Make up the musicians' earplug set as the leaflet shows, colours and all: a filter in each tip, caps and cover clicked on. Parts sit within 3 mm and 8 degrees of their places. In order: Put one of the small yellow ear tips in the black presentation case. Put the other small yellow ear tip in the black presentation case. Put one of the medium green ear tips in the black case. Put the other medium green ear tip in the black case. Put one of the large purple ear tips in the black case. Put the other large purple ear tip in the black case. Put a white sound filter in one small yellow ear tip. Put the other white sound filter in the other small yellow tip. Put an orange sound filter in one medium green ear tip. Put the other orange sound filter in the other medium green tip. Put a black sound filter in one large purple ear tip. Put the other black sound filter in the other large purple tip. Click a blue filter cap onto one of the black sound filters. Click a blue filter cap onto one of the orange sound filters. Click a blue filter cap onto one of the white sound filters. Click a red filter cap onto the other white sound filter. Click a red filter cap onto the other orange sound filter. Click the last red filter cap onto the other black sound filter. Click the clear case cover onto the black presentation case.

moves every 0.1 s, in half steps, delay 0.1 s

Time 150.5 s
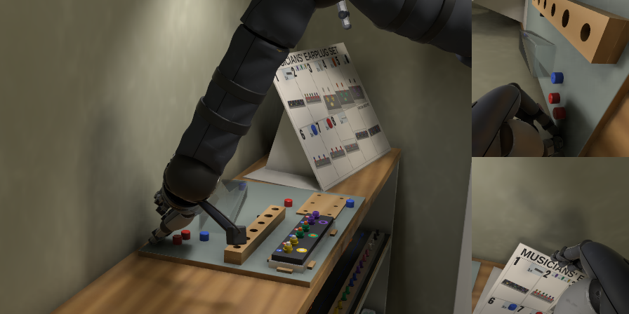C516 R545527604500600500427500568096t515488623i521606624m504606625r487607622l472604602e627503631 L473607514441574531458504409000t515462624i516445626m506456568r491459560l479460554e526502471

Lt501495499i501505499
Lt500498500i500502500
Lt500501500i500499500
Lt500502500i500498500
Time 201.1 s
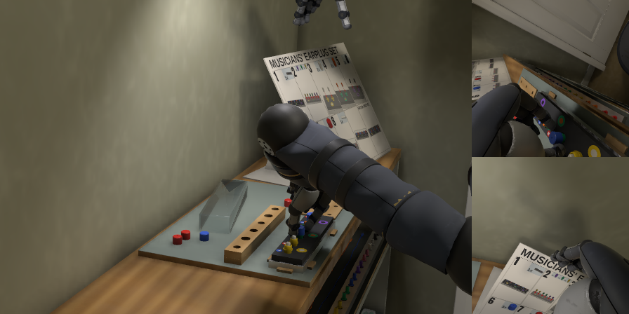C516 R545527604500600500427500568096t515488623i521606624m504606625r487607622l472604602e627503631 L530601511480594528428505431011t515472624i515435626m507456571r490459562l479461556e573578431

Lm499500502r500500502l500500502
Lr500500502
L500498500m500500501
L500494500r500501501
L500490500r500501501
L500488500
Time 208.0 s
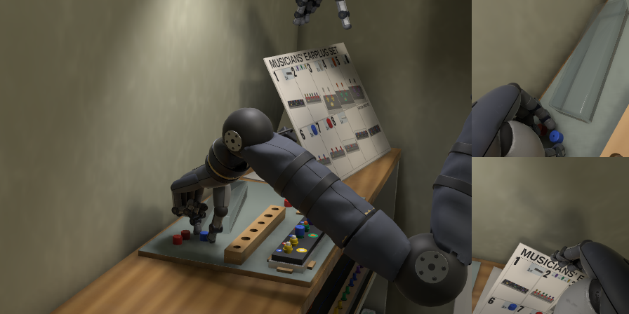C516 R545527604500600500427500568096t515488623i521606624m504606625r487607622l472604602e627503631 L491607519497600504565505424011t515471624i515434626m506457574r490460566l479461559e566596461

Li500506500
Lt500496500i500506500
Lt500494500i501506500
Lt500494500i501506500
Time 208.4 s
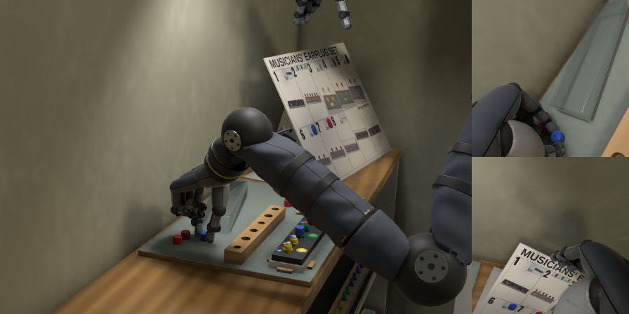C516 R545527604500600500427500568096t515488623i521606624m504606625r487607622l472604602e627503631 L490607519497600504565505424005t515469625i515440626m506457574r490460566l479461559e566595461

Lt501497499i501504498
Lt501493497i501508496m500500498r500500498l500499499
Lt501491497i501510496m500500497r500500497l501500497
Lt501490497
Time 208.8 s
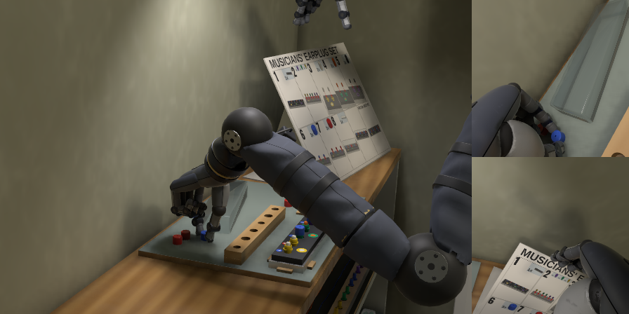C516 R545527604500600500427500568096t515488623i521606624m504606625r487607622l472604602e627503631 L490607519497600504565505424003t515468624i516442625m506456573r490460565l479461559e566595461

Li501508498m500500497r500500497l501500497
Lt501493498i501505498m500500497r500500497
Lt500495499i500504499m500500497l500500498
Lt500496499m500500497r500499498l500499499
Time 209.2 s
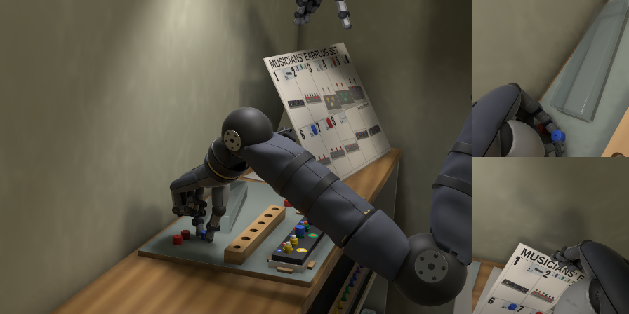C516 R545527604500600500427500568096t515488623i521606624m504606625r487607622l472604602e627503631 L490607519497600504565505424003t515467624i516442625m506456569r490460561l479461555e566595461

L500500500t500497499i500503499m500500499r500499499
Lt500499500i500501500r500500501
Lt500501500i500499500m500500502l500501501
Lt500502500i500498500l500501501
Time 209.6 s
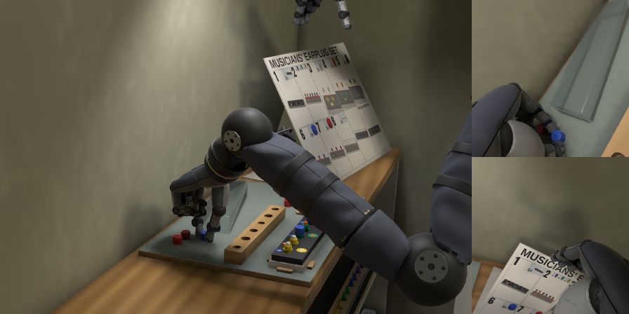C516 R545527604500600500427500568096t515488623i521606624m504606625r487607622l472604602e627503631 L490607519497600504565505424005t515468625i516441626m506456568r490459560l479460554e566595461

Lt501503500i500497500m500500501
Lt500503500i499497500
Lt500502500i499496500m500500501
Lm500500502r500500502l500500502
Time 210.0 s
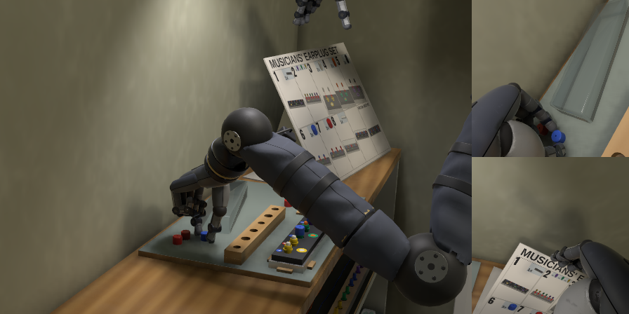C516 R545527604500600500427500568096t515488623i521606624m504606625r487607622l472604602e627503631 L490607519497600504565505424009t515471625i515438626m506456570r490460561l479461555e566595461

Lm500501503
Lm500500502r500499503
Li500499500m500500502r500500502l500500502
Lm500500502r500500502
L502502502l500500502
Lr500500501
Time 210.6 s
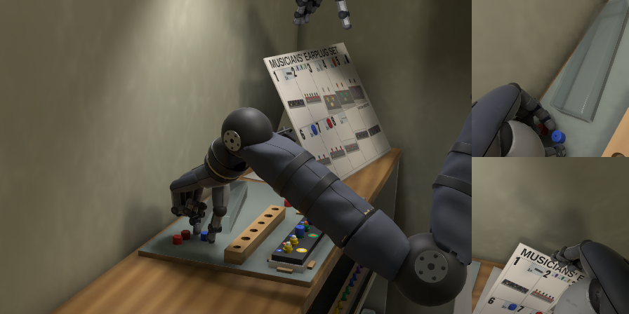C516 R545527604500600500427500568096t515488623i521606624m504606625r487607622l472604602e627503631 L490607519497600504565505424011t515472624i515436626m506456573r490459565l479461558e566595461

Lr500500501
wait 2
Lt500495500i500506500
hold
L500500500t500494500i500506500
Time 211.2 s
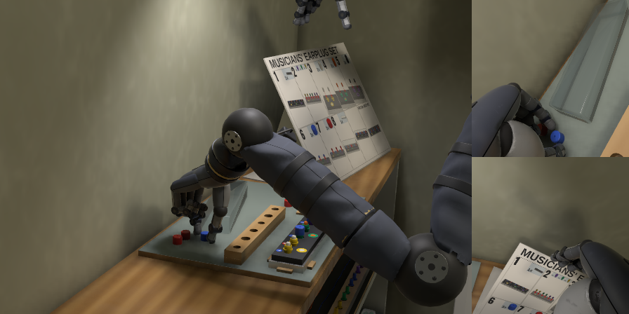C516 R545527604500600500427500568096t515488623i521606624m504606625r487607622l472604602e627503631 L491607519497600504565505424010t515471625i515436626m506457574r490460566l479461559e566595461

Lt500495500i501506500
Lt501496499i501505499
Lt501492498i502509497m500500497r500500498l500500498
Lt501491497i502509496r500500497l501500497
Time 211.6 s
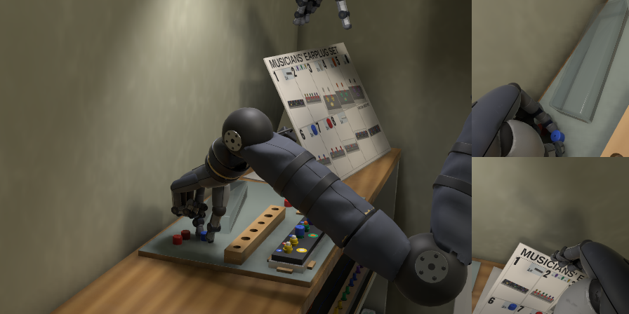C516 R545527604500600500427500568096t515488623i521606624m504606625r487607622l472604602e627503631 L491607519497600504565505424004t515468625i516441627m506457574r490460566l479461559e566595461

Lt501490497i501509497m500500497
Lt500493498i500506499m500500497r500500497l501499497
Lm500500497r500500497
Lm500500497l500499498
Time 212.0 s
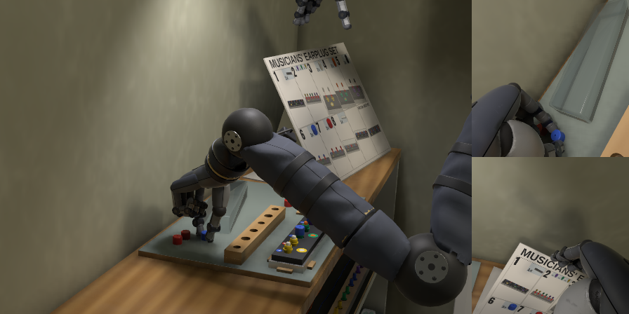C516 R545527604500600500427500568096t515488623i521606624m504606625r487607622l472604602e627503631 L491607519497600504565505424003t515467624i516441626m507457571r490460563l479461556e566596461

L500498500i501507498r500499498
L500494500
L500490500
L500490500
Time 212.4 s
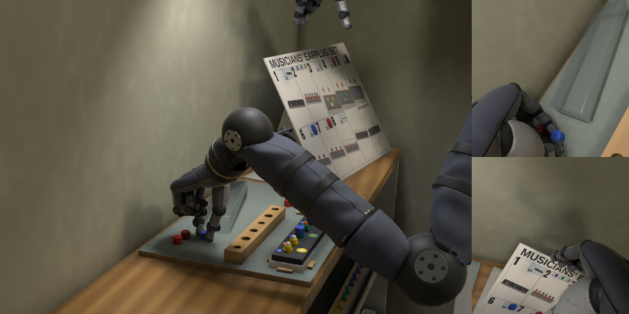C516 R545527604500600500427500568096t515488623i521606624m504606625r487607622l472604602e627503631 L491606519497600504565505424003t515467624i516441626m507456568r490459560l479460554e566595461

L500492500
L500492500
hold
hold
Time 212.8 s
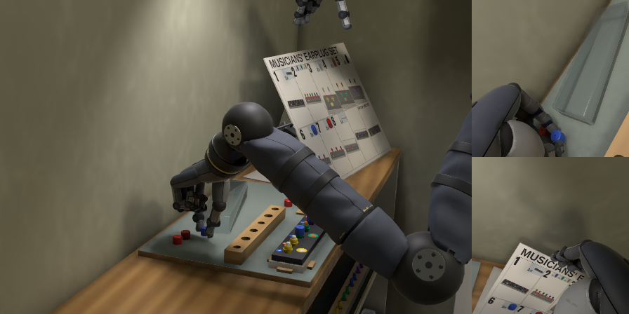C516 R545527604500600500427500568096t515488623i521606624m504606625r487607622l472604602e627503631 L491604519497600504565505424003t515467624i516441626m507456568r490459560l479460554e565595461

hold
L502490500
L502478500
L508474494
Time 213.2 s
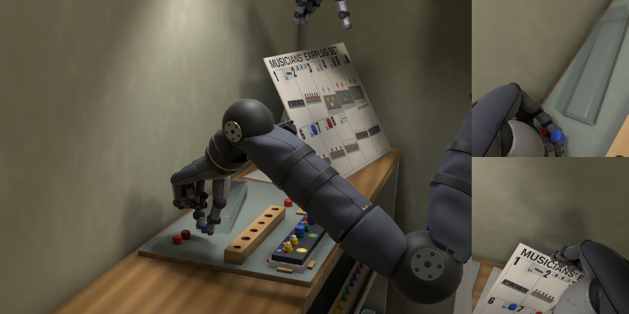C516 R545527604500600500427500568096t515488623i521606624m504606625r487607622l472604602e627503631 L491603519497600504565505424003t515467624i516441626m507456568r490459560l479460554e564595461

L516476490e504504506
L526478483500506500500e512512512
L532478477500512500500e514508498
L535482473500516500500e514500482
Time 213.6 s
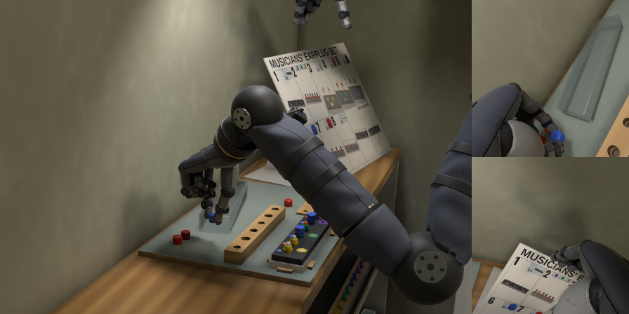C516 R545527604500600500427500568096t515488623i521606624m504606625r487607622l472604602e627503631 L495598516496600504563506422003t515467624i516441626m507456568r490459560l479460554e565595462

L537482471500520500500e514496476
L541488469498520498500t501494499
L543494469498520498500i501508497
L543498469500520500500t502492498m500500499e529494461
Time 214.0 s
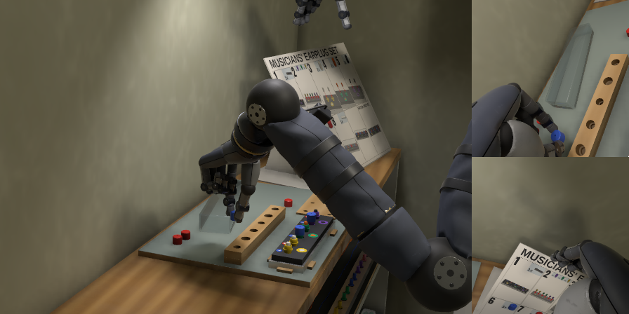C516 R545527604500600500427500568096t515488623i521606624m504606625r487607622l472604602e627503631 L504594510497600504551505414003t515467625i516442626m507456568r490459560l479460554e569595457

L545500469500520500500t502490497i502508497m500499498r500499499l500500499e531494461
L543500467500520498500t501489497i501509497r499499498e529496471
L541500469500518498500t500491498i501508498m500500498l500499499
L539500473500516500500i501510497m500500498l500499499
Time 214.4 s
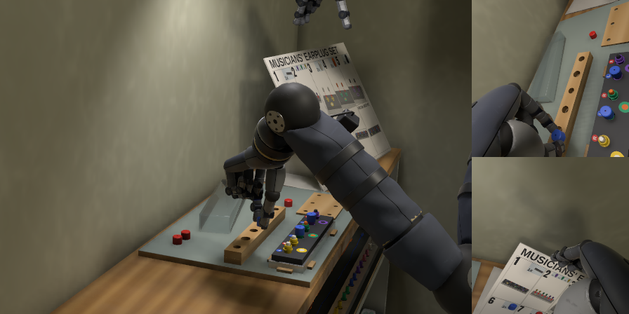C516 R545527604500600500427500568096t515488623i521606624m504606625r487607622l472604602e627503631 L513594503498600505537505407003t515467625i516442626m507455566r490458559l479460553e576594450

L537500473500516500500t501494498i501507498m500500499
L530502475t501494498i501506498
L524506482m500500502r500501501l500501501e526496479
L516514490r500501502e522496482
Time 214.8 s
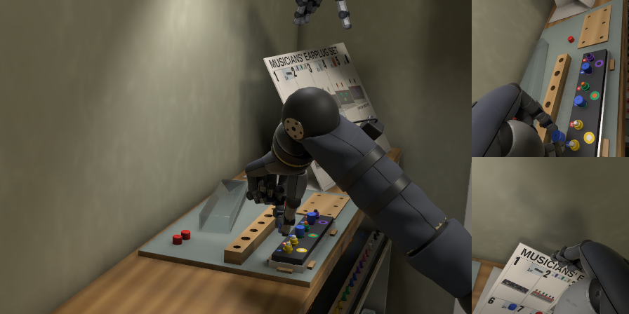C516 R545527604500600500427500568096t515488623i521606624m504606625r487607622l472604602e627503631 L521595497498600505529506404004t515467625i516442626m507455565r490458558l478459553e582595446

L508516496m500501502l501501502e516500494
L502512500500500498500e508500502
L500504500
hold
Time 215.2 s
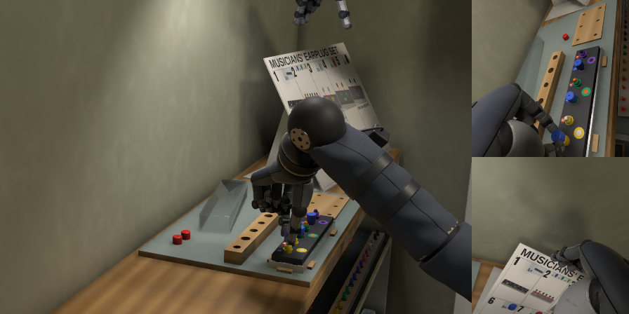C516 R545527604500600500427500568096t515488623i521606624m504606625r487607622l472604602e627503631 L523597496499600505529505404003t515467625i516442626m507456567r490459560l479460555e586594444

hold
L500500500
L498502500
L498506500
L500508500
hold
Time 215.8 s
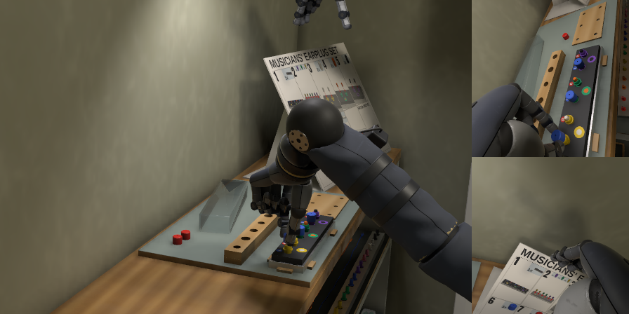C516 R545527604500600500427500568096t515488623i521606624m504606625r487607622l472604602e627503631 L522598496499600505529505404003t515467625i516442626m507456567r490459560l479460555e586594444

hold
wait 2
L500504500
L498506500
L500506498
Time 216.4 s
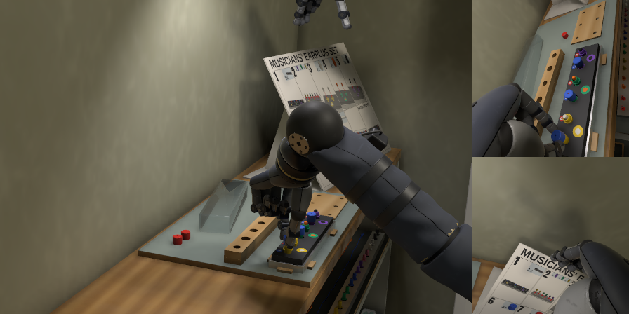C516 R545527604500600500427500568096t515488623i521606624m504606625r487607622l472604602e627503631 L522599496499600505529505404003t515467625i516442626m507456567r490459560l479460555e587595444

L500504500
L500504500
L500504500
L500504500
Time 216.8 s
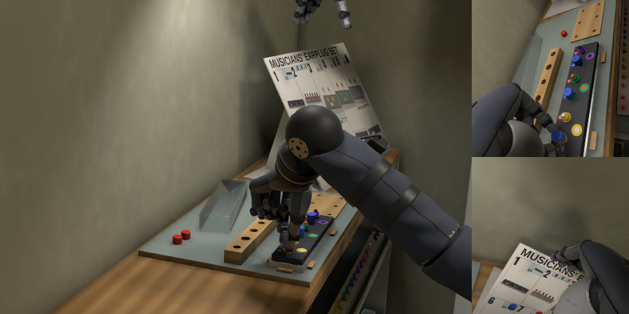C516 R545527604500600500427500568096t515488623i521606624m504606625r487607622l472604602e627503631 L522600496499600505529505404003t515467625i516442626m507456567r490459560l479460555e588595444

L500504500
L500504500
hold
Lt500493498i501507498
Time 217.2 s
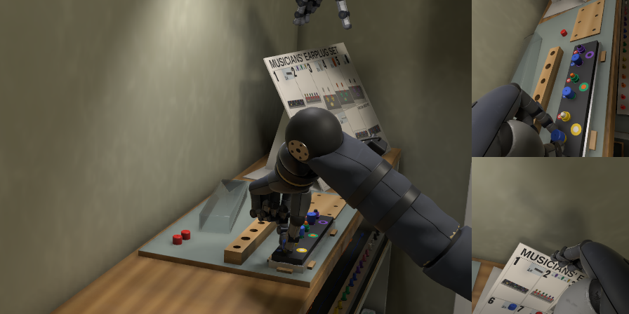C516 R545527604500600500427500568096t515488623i521606624m504606625r487607622l472604602e627503631 L522601496499600505529505404003t515467624i516442626m507456567r490459560l479460555e588595445

Lt500492498i501508498l500500499
Li501509497m500499499r500499499
Lt501491498i502510497m500499498r500499498l500499498
Lt501490497i502511496m500500497r500499497
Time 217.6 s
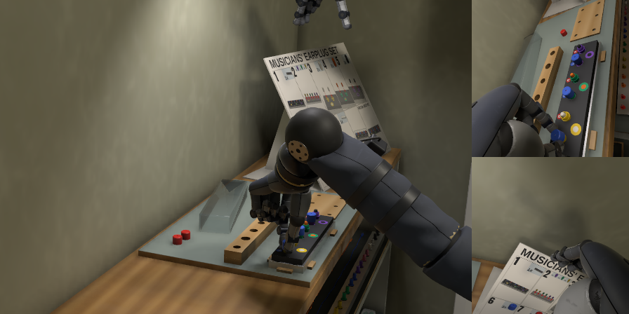C516 R545527604500600500427500568096t515488623i521606624m504606625r487607622l472604602e627503631 L522601496499600505529505404003t515467624i516442626m507456567r490459560l479460554e588595445

Li502510497m500500497l500499498
Lr500499498
L502498500m500499498
L502496500
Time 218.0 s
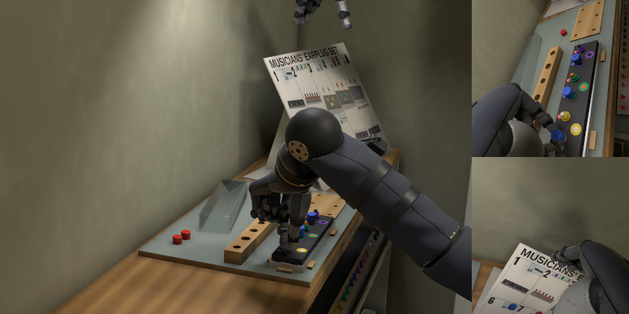C516 R545527604500600500427500568096t515488623i521606624m504606625r487607622l472604602e627503631 L522601496499600505529505404002t515466624i516442626m507456564r490458557l478459552e588595445

L500494500t501492498i501509497r500500499
L500494500t501495499i501507498m500500501r500501500
Li500506498m500501503r500501502l501501501
Lm500501504r500501503l501501502
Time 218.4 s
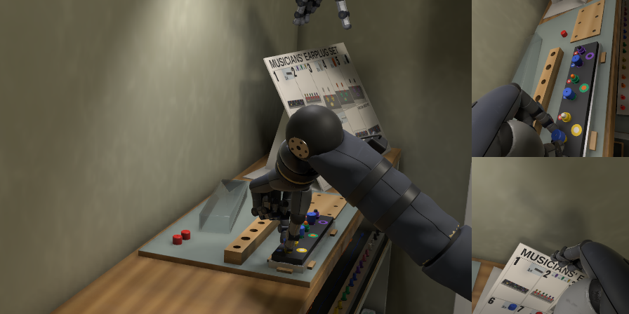C516 R545527604500600500427500568096t515488623i521606624m504606625r487607622l472604602e627503631 L522600496499600505529505404003t515467624i516442626m507455563r490457556l478459552e588595444

hold
hold
L500502500
L498504500
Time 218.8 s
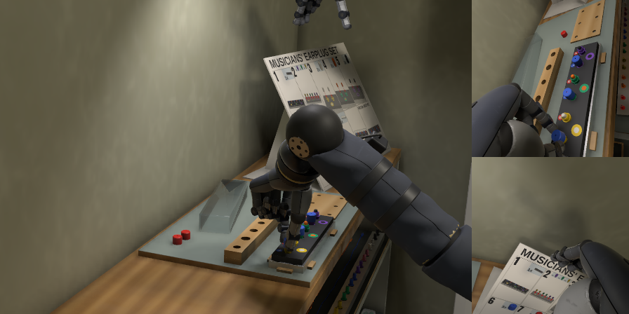C516 R545527604500600500427500568096t515488623i521606624m504606625r487607622l472604602e627503631 L522600496499600505529505404003t515467625i516442626m507456567r490458559l479460553e588595444

L498506500
hold
Lm500500501r500500501l500500501
hold
hold
